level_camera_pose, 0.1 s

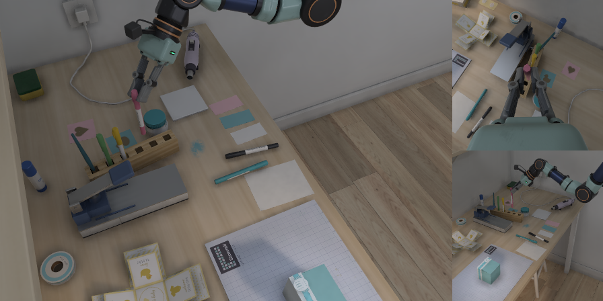R -191 599 628, -44 71 -55, -80 -4 59, 13. Base. Camera 816, 0 79 62, 100 0 0
R452650407456571445420496559013 B500500500

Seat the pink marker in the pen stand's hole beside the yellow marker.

R448654404456571445422500562000
